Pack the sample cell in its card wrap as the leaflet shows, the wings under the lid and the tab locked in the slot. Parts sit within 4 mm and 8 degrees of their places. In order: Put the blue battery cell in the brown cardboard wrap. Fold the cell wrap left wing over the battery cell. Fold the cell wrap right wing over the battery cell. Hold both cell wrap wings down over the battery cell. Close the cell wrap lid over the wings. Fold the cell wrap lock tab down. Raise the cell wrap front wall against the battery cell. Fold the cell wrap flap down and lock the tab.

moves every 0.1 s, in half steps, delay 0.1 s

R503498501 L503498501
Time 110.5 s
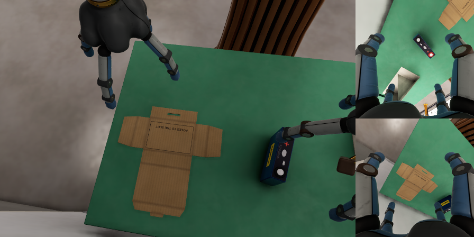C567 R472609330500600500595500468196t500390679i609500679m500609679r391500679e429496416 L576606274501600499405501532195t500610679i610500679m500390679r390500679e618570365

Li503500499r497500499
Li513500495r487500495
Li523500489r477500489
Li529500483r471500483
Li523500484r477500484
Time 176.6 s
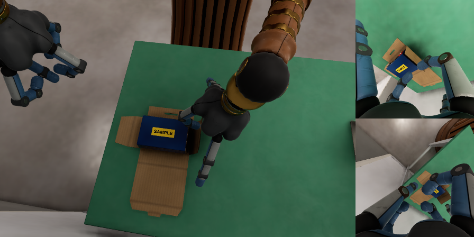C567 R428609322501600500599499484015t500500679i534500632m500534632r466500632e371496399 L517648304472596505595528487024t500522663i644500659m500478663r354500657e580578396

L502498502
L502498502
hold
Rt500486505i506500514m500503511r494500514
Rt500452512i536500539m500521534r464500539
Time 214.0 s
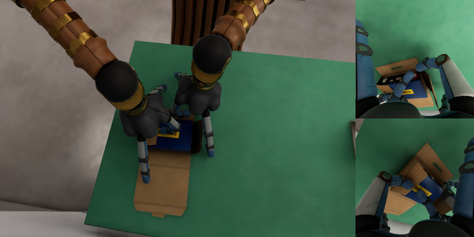C567 R483664307517599497597483486019t500481662i646500657m500519662r354500657e414537376 L510669325486599496593514534013t500516663i644500660m500484663r355500658e580581410

R505514503t500495506 L510520510
R505514503 L507520507
R505516503 L505516505
R505518505t500493507 L503512504
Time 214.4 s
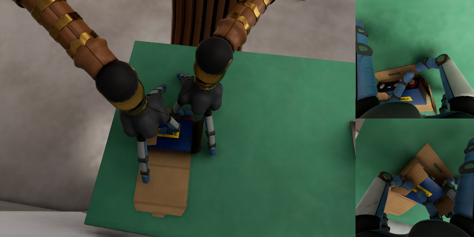C567 R482664307516599497598483485018t500482661i646500657m500519662r354500657e414538376 L511673327486599496593514534013t500516663i644500660m500484663r355500658e581581412

R507518505 L500508502
R507520505 L498504500
Rt500491509 L498502500
R507520503t500490510 L496502503
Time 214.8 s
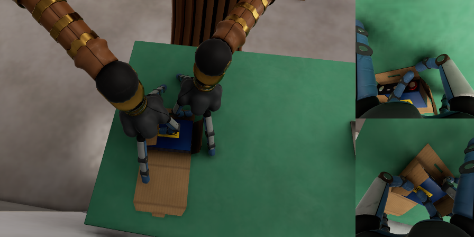C567 R482664307516599497598484485017t500483659i646500657m500519662r354500657e414538376 L511675327486599496593514534013t500516663i644500660m500484663r355500658e581581411

Rt500489510 L494502503
L494502503
Rt500488511 L492502503
Rt500488511 L490502502
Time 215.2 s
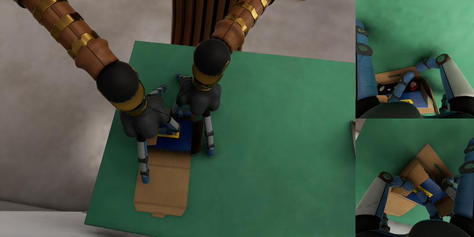C567 R482664307516599497598484485017t500483659i646500657m500519662r354500657e415538375 L510674327486599496593514534014t500517663i644500660m500484663r355500658e580581411

Rt500487512 L489502504
L489504504t500497500
Rt500487512 Lt500496499
Rt500486512 L491504504
Rt500486513 Lt500495498
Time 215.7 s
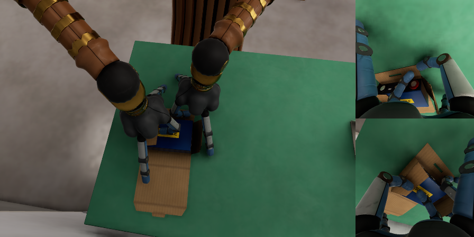C567 R482664306516599497598484485018t500482660i646500657m500519662r354500657e415538375 L510674327487599496593514534016t500519664i644500660m500484663r355500658e580581410

Lt500494498
Rt500486513 Lt500493498
Rt500485513 L491502504
L489500504t500493497
Rt500485513 L489498504t500492496
L490496502
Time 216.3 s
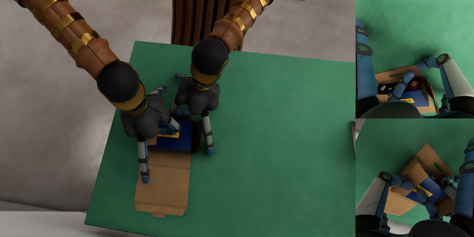C567 R482664306515599497598484485018t500482660i646500657m500519662r354500657e415538375 L509674327487599496593514534016t500519665i644500660m500484663r355500658e580581410

L492492501t500491495
Rt500484514 L492490499t500491494
L492488499t500490493
L491486498t500490492
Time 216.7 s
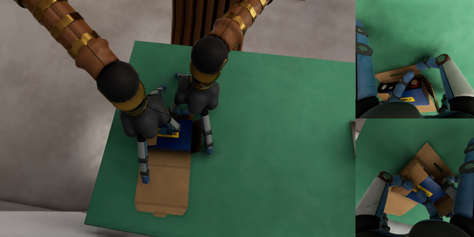C567 R482664306515599497598484485018t500481661i646500657m500519662r354500657e415538375 L509673328487599496593514534016t500519666i644500660m500484663r355500658e580581410

L491486496
L491486496t500489491
Rt500484513 L491490496t500489490
hold
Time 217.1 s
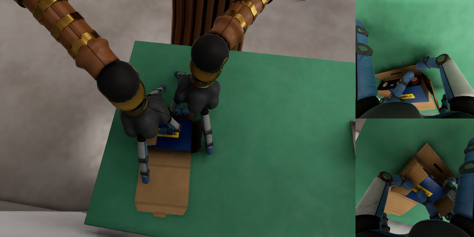C567 R482664306515599497598484485019t500481661i646500657m500519662r354500657e415537375 L509670327487599496593514534015t500519666i644500660m500484663r355500658e580581410

Lt500488489
hold
hold
Lt500489490
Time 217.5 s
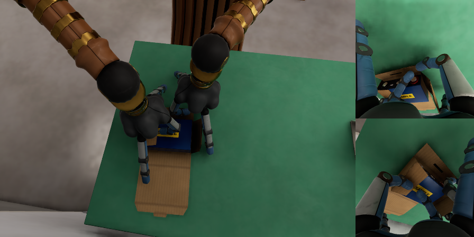C567 R482664306515599497598484485019t500481661i646500657m500519662r354500657e415537375 L509671327487599496593514534014t500517664i644500660m500484663r355500658e580581410

hold
Lt500489490
hold
Lt500489491
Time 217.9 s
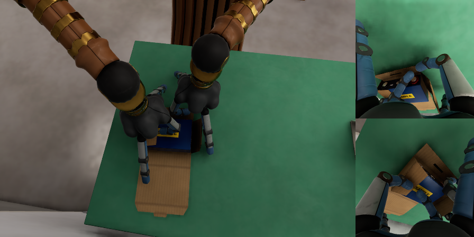C567 R482664306515599497598484485019t500481661i646500657m500519662r354500657e415537375 L509671327487599496593514534013t500516662i644500660m500484663r355500658e580581410

hold
Rt500484514 L489494496
L489490494
L488484492
Rt500484513 L488482490t500489492
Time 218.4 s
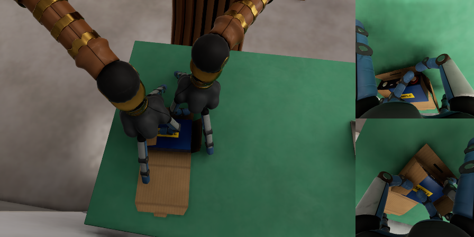C567 R482664306515599497598485485019t500481662i646500657m500519662r354500657e415537375 L509670327487599496593514534013t500516662i644500660m500484663r355500658e580581410

L488482490
L488484488
L488484488
L494488489t500499500
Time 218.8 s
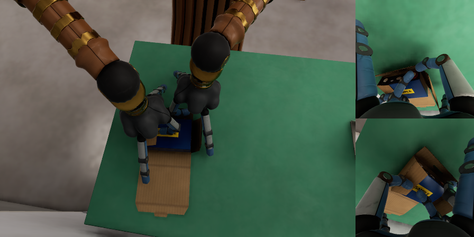C567 R482664306515599497598485485019t500480662i646500657m500519662r354500657e415537375 L508667325486599496593514534007t500511659i644500660m500484663r355500658e579581409

L500492490t500508506
L502494489t500509507
L502494491
Lt500503502
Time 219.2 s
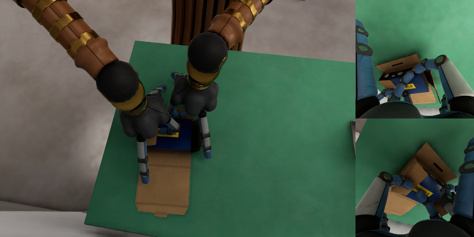C567 R482664306515599497598484485019t500481662i646500657m500519662r354500657e414537375 L507665323486599496593514534010t500513661i644500660m500484663r355500658e578580407

hold
Rt500483512
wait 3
L502500498
hold
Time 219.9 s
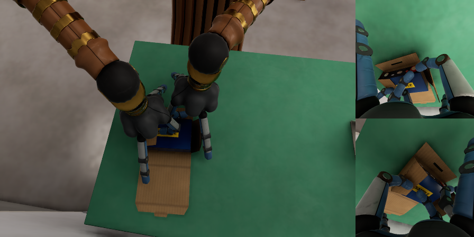C567 R482664306515599497598484485019t500480661i646500657m500519662r354500657e415537375 L507665322486599496593514534013t500516663i644500660m500484663r355500658e579580407

L500500498
hold
hold
R505522505 L502500502
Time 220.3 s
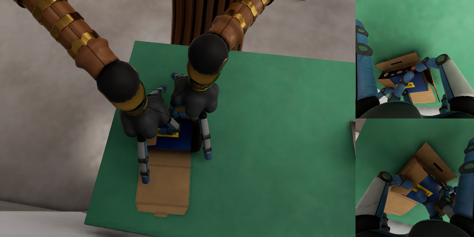C567 R482664306515599497598484485019t500480661i646500657m500519662r354500657e415537375 L507665322486599496593514534013t500516663i644500660m500484663r355500658e578580406

R505514507 L503496508498498498500
R505504507 L505490515498494498500
R503498506t500486512 L504488524497492496500
R499496506501498496500 L503488528495490495500
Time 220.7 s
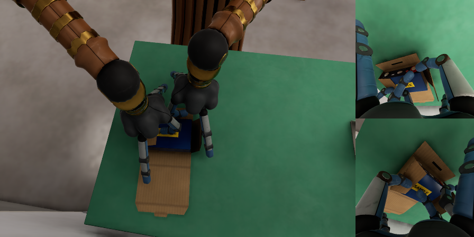C567 R483663306516599497598484486023t500477665i646500657m500519662r354500657e414537375 L508663324487599494592514536013t500516663i644500660m500484663r355500658e579581408

R499498504501486496500t500490507 L499488531493488495500
R498502502500474498500t500493504 L500488533493488495500
R498504498500468498500t500495503 L498490535495488495500
R497506496500468498500t500497502e513490481 L498490535495488495500
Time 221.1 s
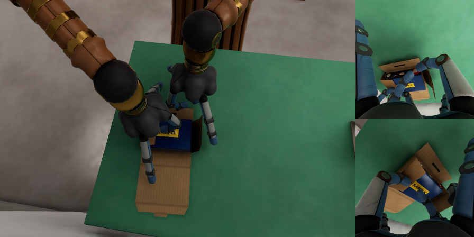C567 R483661307517598500598483498027t500473669i646500657m500519662r354500657e413536374 L507661330492599489589512544013t500516663i644500660m500484663r355500658e581582415

R495506495500468500500t500499501 L496492535495488493500
R497504494500468500500t500499500 L494492534493488493500
R497502496500468498500t500500499 L494492534493488493500
R497502496500466498500t500499500 L494492536495488495500
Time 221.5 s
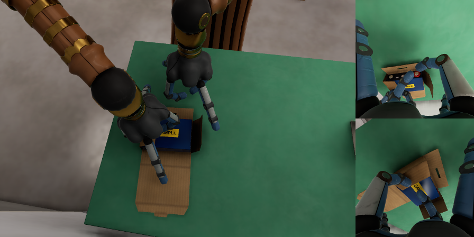C567 R482662306517598504596482522025t500475668i646500657m500519662r354500657e416534371 L506659337498599484585511552013t500516663i644500660m500484663r355500658e582582420

R499500496500466500500t500501499 L492492536495488495500
R497498496500468500500t500502499 L494494532495488495500
R498498498500470500500t500502498 L493494530495488495500
R497500496500470500500t500502498e517492483 L495496529495490495500
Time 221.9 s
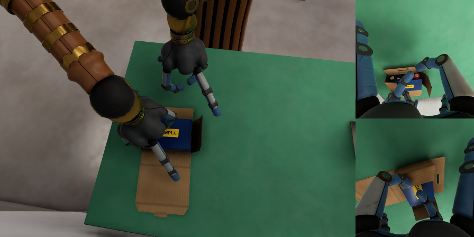C567 R482662305516598509587482545023t500477666i646500657m500519662r354500657e418533368 L505657344503598480580509559013t500516663i644500660m500484663r355500658e583583423

R497500496500468500500t500502498 L496498525495492497500
R497498496498470500500t500502499 L497498519497494496500
R500498500500482500500 L498498513
Rt500501499
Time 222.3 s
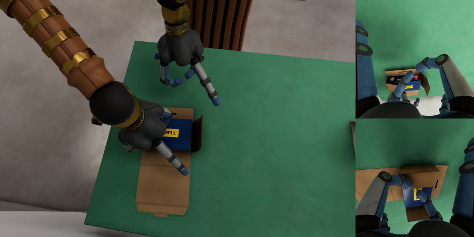C567 R481662304514598511575482564020t500480663i646500657m500519662r354500657e420531365 L503657349508597477577509563013t500516663i644500660m500484663r355500658e583583424

hold
hold
hold
hold
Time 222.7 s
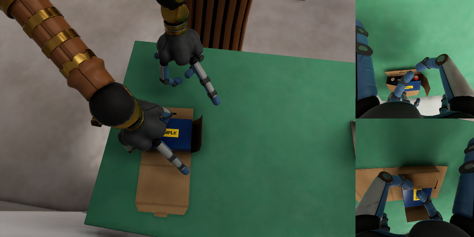C567 R481662304514598512575482564019t500481662i646500657m500519662r354500657e421531365 L503657349508597477577509563013t500516663i644500660m500484663r355500658e583583424

hold
R502500502t500500501
hold
Rt500499501
hold
Lt500501501m500499501
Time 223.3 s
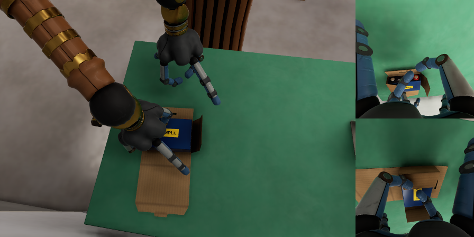C567 R481662304514598512575482564019t500481663i646500657m500519662r354500657e421531365 L503657349508597477577509563013t500516663i644500660m500484663r355500658e583583424

Lt500516509i503500497m500484509
Lt500547518i499500500m500445519r503500502
Lt500594506i498500500m500417513r505500502
Lt500591492i494500503m500404492r501500500
Lt500563483i499500499m500435485r503500501
